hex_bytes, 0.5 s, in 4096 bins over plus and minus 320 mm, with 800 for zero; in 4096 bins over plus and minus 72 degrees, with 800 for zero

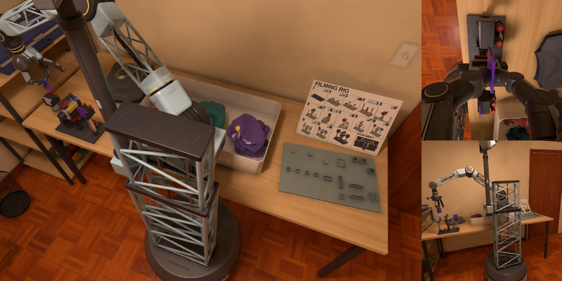R -792 857 1015, 7 99 8, 38 -9 92, 0, tips 0 -12 175, 30 108 170, 0 9 177, -30 97 176. Base. Camera 1181, 0 79 61, 100 0 0

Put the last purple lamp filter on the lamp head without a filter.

89B7748F7800800800FFF800800800800800800800800800800800800800800800
